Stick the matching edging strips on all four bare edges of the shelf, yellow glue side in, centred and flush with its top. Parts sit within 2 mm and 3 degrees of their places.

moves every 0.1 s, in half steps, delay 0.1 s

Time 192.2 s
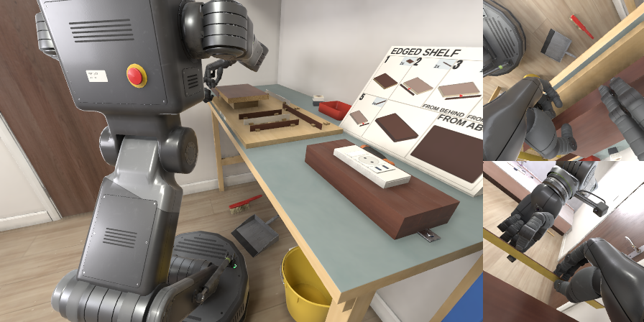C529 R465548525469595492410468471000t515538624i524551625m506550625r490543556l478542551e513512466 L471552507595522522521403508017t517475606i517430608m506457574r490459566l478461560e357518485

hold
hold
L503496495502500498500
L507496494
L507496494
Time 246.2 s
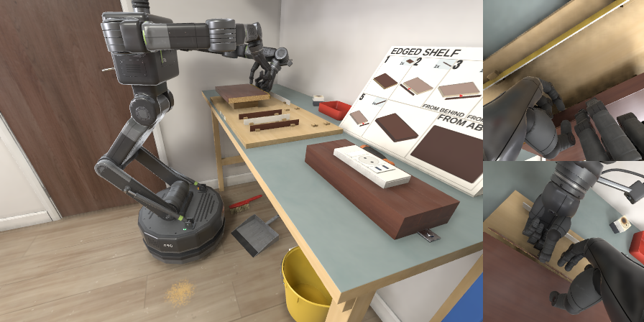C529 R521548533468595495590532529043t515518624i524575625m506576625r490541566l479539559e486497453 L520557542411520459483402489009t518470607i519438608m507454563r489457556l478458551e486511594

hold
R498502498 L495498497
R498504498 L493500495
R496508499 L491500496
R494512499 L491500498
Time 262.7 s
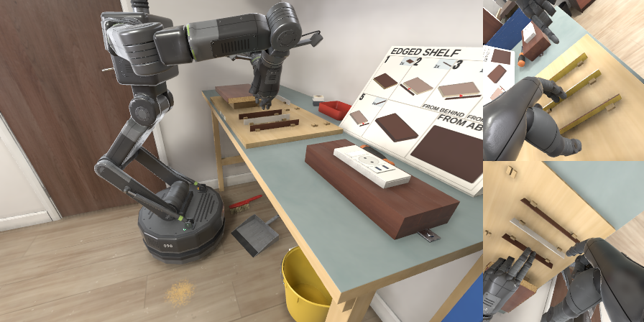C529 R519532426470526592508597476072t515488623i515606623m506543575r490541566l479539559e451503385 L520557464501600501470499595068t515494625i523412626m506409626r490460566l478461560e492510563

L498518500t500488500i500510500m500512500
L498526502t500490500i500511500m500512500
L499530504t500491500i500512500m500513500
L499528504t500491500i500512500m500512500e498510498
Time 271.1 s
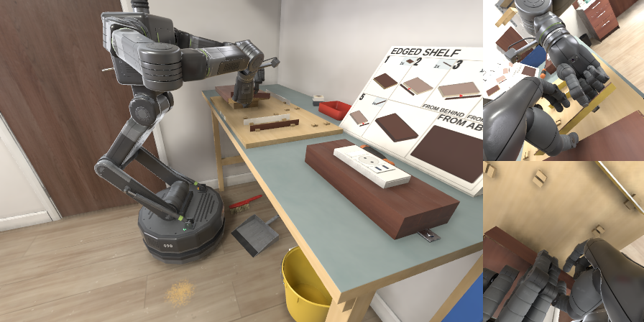C529 R502551480469531590510595471008t518530607i518562608m506544565r490542558l478541553e455513390 L512548482510596473471528591041t515485624i524429625m507429626r490459562l478460557e485515594

Lr500500502l501500501
Lt500498500
Lr500501501
R498500502 L498496502t500502500i500497500m500497500r500501501l500501501
R497504505501504496500 L497488505t500504500i500496500m500496500
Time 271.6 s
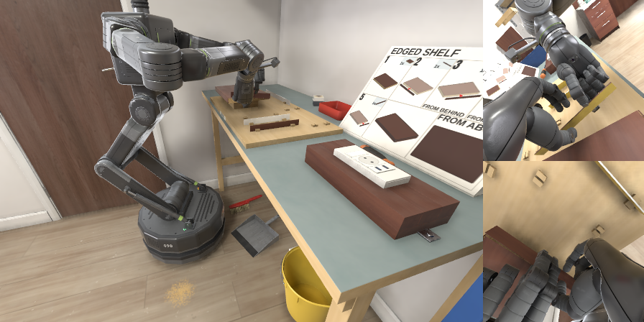C529 R502551480469531590510595471009t518530606i518562608m506545563r490543556l478541552e455513390 L512548482510596473471528591035t515478625i524429625m507428626r490460565l479460559e485515594

R495510507505508493500 L496478509502500500500i500496500
R493512507506510491500 L491476518509500502500
R495512507506510491500 L488480529513500503500
R496510509504508491500 L487488537517500505500
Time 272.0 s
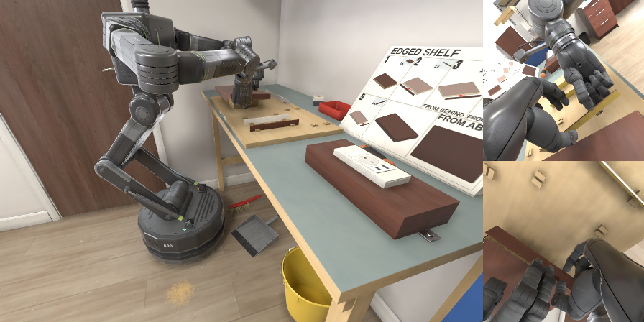C529 R502553481476529593514596474009t518530606i518562608m506545563r490543556l478541552e452515388 L510545485509597478470524592043t515482625i524424625m507425626r490460566l479461560e485512596

R494510509504508491500 L486490542520500506500
R492510512504506491500 L485492546522500508500
R493512514503506493500 L483492548524500507500
R495510515503504495500e498500498 L483494548524500507500
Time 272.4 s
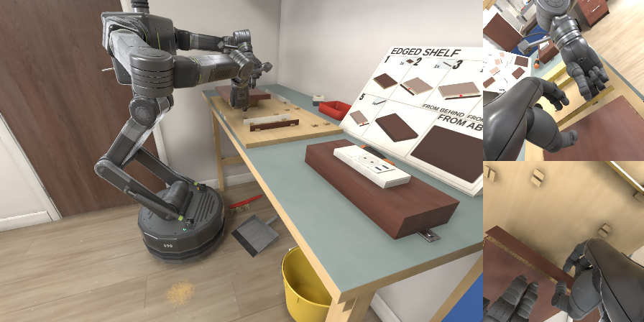C529 R502555483481528594517595476009t518530606i518562608m506545563r490543556l478541552e450516387 L508544493505599489469512595043t515482625i524424625m507425626r490460566l479461560e485508598

R495510515503504495500 L483494544522500506500
R496506511t499507497i502491495m500500499l500500499 L488496529515500505500
hold
hold
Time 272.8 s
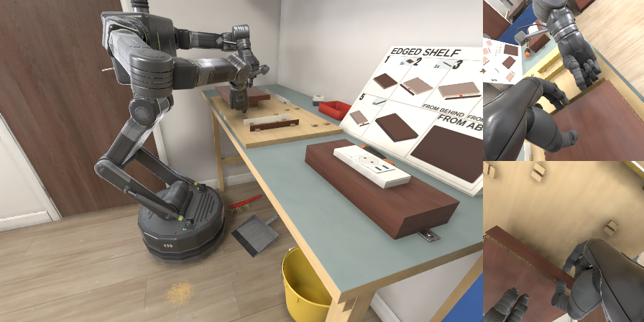C529 R501557485484526595519595477009t518530607i518562608m506545563r490543556l478541551e449516387 L505543500501600502469499595043t515482625i524424625m507425626r490460566l479461560e485503600

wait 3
L498498500
hold
hold
L498498500
hold
hold
L503502485515500503500
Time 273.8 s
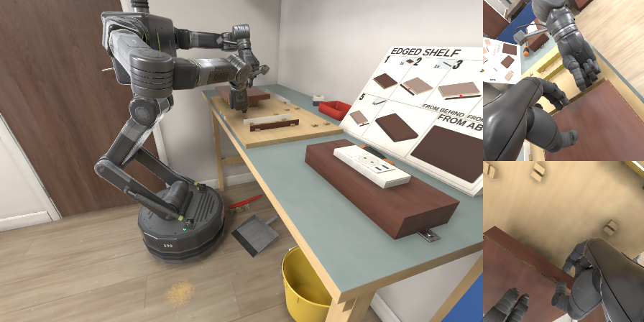C529 R501557485484526595519595477009t518530607i518562608m506545563r490543556l478541551e449516387 L505543500501600502469498595043t515482625i524424625m507425626r490460566l479461560e485503599

R496498503498500502500 L510506469528500508500
R496498503 L514508456539502510500
R496498503 L514508456539500510500
R495498505498500502500 L511512465533500510500
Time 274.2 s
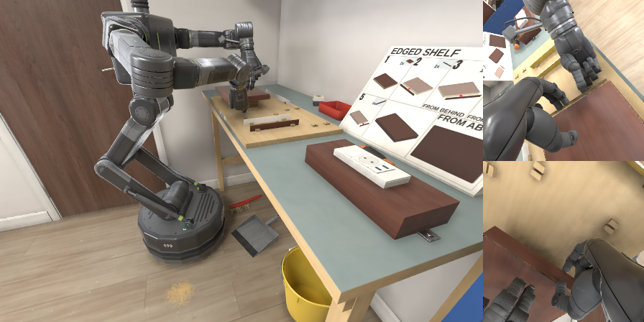C529 R501557485483527595518595476009t518530607i518562608m506545563r490543556l478541551e450516387 L507545495495598521471479593043t515482625i524424625m507425626r490460566l479461560e491498583

L507516476524500507500
R495498507 L504524491513500503500
Rt498507496 L498528500e502504487
L497526507
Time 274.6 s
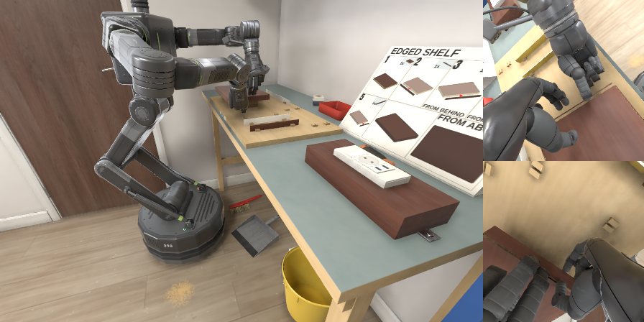C529 R500557486483527595517596476009t518530607i518562608m506545563r490543556l478541551e450516387 L509549491491593535472464589043t515482625i524424625m507425626r490460566l479461560e493497574

L496518509
L497510507
hold
hold
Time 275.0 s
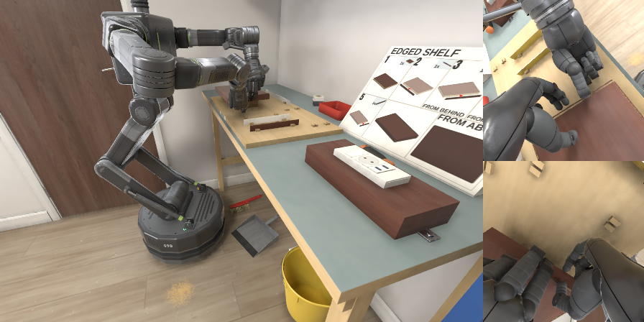C529 R500557486483527595517595476009t517531607i518563608m506545563r490543556l478541551e450516387 L509552492491593534471464589043t515482625i524424625m507425626r490460566l479461560e493498575

hold
R498496502500500502500
R498496502499500504500
R500496502499500504500
R500496502499500504500
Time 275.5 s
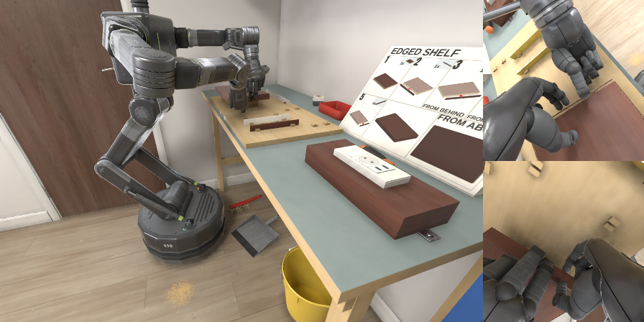C529 R500557486483527595515596475009t517531607i518563608m506545563r490543556l478541551e451516388 L509552492491594534471465589043t515482625i524424625m507425626r490460566l479461560e493498575

R498496502499500504500
R498496502499500504500
hold
hold
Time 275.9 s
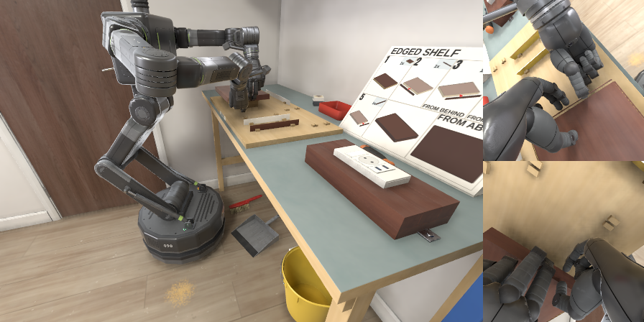C529 R500557486482527595512596475009t517531607i518563608m506545563r490543556l478541551e452516388 L509552492491594534471465589043t515482625i524424625m507425626r490460566l479461560e493498575

hold
R499498504
R499500504
hold
hold
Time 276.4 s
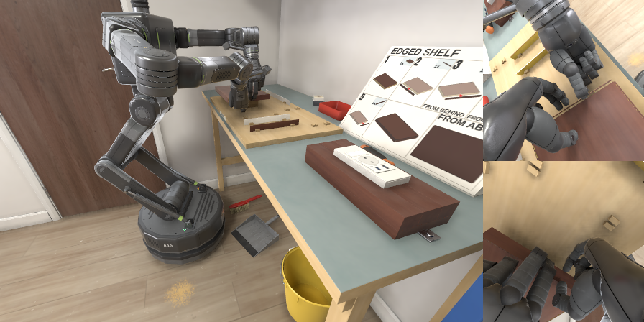C529 R501557486482527595512596475009t517531607i518563608m506545563r490543556l478541551e452516388 L509552492491594534471465589043t515482625i524424625m507425626r490460566l479461560e493498575

R498500502
hold
hold
hold
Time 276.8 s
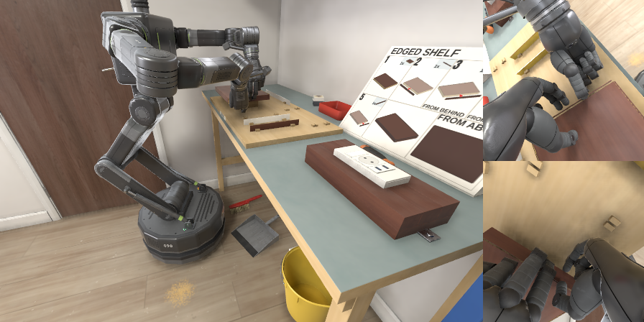C529 R501557486482527595512596475009t517531607i518563608m506545563r490543556l478541551e452516389 L509552492491594534471465589043t515482625i524424625m507425626r490460566l479461560e493498575

R498496502
L496498503
R496494503
R497496505 L497498505
R497496505 L497498507
R497498505 L497498507
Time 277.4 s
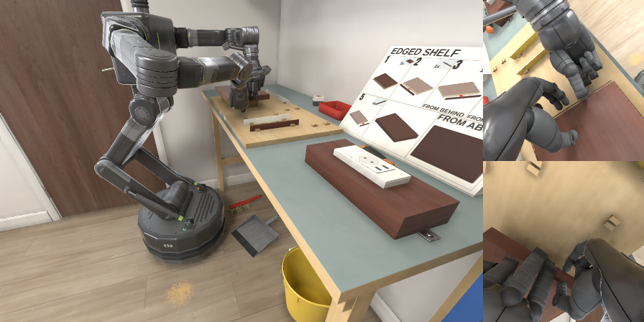C529 R500557486482527595512596475009t517531607i518563608m506545563r490543556l478541551e452516389 L508552492491594534471465589043t515482625i524424625m507425626r490460566l479461560e493498575

R497498505 L497498507
hold
hold
R498498502
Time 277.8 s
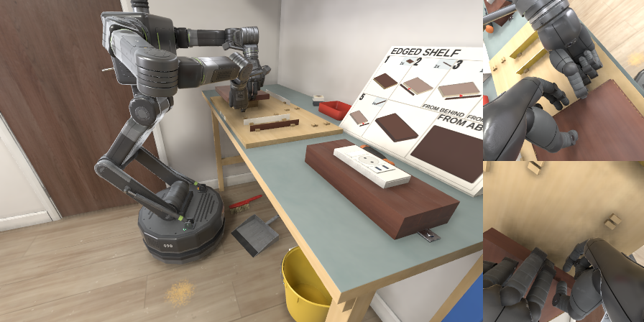C529 R500557487482527595512596475009t517531606i518563608m506545563r490543556l478541551e452516389 L508552493491594534471465589043t515482625i524424625m507425626r490460566l479461560e492498576

hold
hold
hold
R498500502
hold
hold
R498500500
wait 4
R500500500498500500500
R500500502498500502500
hold
R498498502498500502500
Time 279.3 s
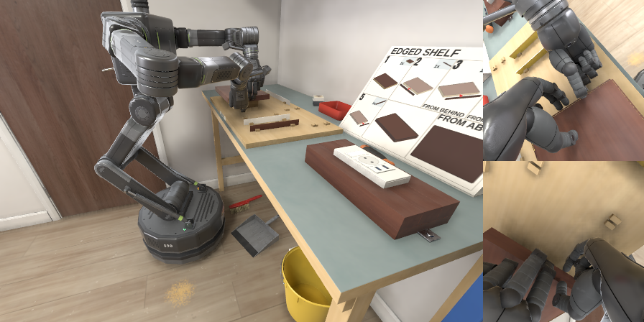C529 R500557487482527594511596474009t517530607i518563608m506545563r490543556l478541551e452516389 L508552493491594534471465589043t515482625i524424625m507425626r490460566l479461560e492498576

hold
hold
R499498504
hold
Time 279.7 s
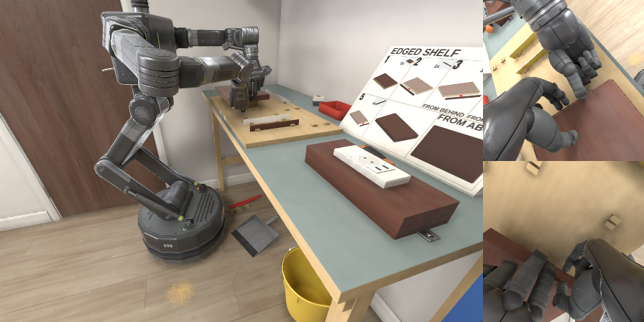C529 R501557487481528594511596474009t517530607i518563608m506545563r490543556l478541551e453516389 L508552493491594534471465589043t515482625i524424625m507425626r490460566l479461560e492498576

hold
Rt500506497
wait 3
L497498505
L497498507
hold
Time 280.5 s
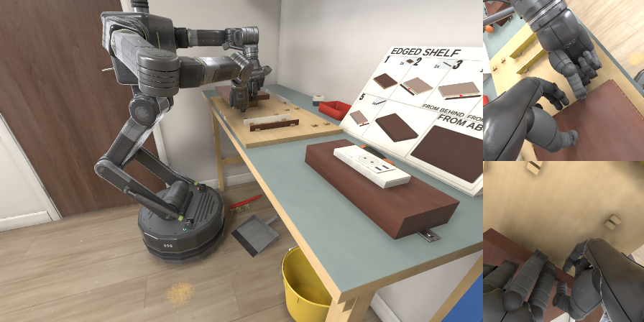C529 R501557487481528594511596474009t517531606i518563608m506545563r490543556l478541551e453516389 L508552493491594534471465589043t515482625i524424625m507425626r490460566l479461560e492498576

L497498505
hold
L497500505
Lm499501499
Li500501500
hold
